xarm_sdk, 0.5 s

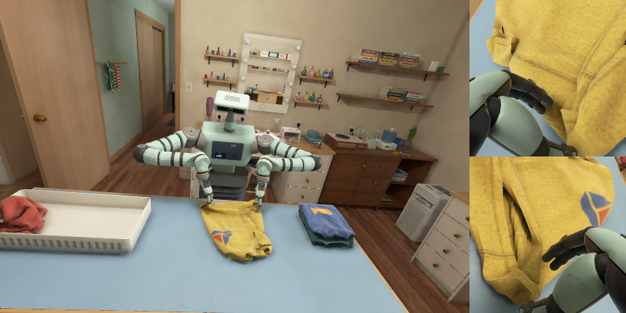R 412 -104 864, -22 -14 -97, 82 51 -26, 52, tips 12 7 104, 18 72 105, 3 72 105. L 407 165 866, -30 3 -95, -95 10 30, 52, tips 12 -7 105, 18 -72 105, 3 -71 106. Base. Camera 1311 -79 1514, -91 10 -41, 6 99 11
right.set_servo_cartesian([412.5, -104.1, 864.1, -164.9, 0.1, 122.0])
right.set_gripper_position(552)
right.move_thumb(12.2, 7.0, 104.2)
right.move_index(17.7, 72.3, 105.3)
right.move_middle(3.1, 71.7, 105.2)
left.set_servo_cartesian([407.5, 164.7, 865.8, 162.5, 0.1, -95.9])
left.set_gripper_position(548)
left.move_thumb(12.5, -7.0, 104.6)
left.move_index(17.6, -71.5, 105.3)
left.move_middle(3.2, -71.5, 105.6)
base.move(0.0, 0.0, 0.0)

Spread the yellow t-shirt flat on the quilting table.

right.set_servo_cartesian([426.9, -107.8, 940.3, -165.4, 0.0, 106.4])
right.set_gripper_position(553)
right.move_thumb(12.3, 6.8, 104.1)
right.move_index(17.7, 71.3, 105.3)
right.move_middle(3.1, 71.9, 105.2)
left.set_servo_cartesian([421.3, 169.6, 941.1, 165.3, 0.1, -103.7])
left.move_thumb(12.5, -6.7, 104.6)
left.move_index(17.5, -71.5, 105.3)
left.move_middle(3.2, -71.6, 105.6)
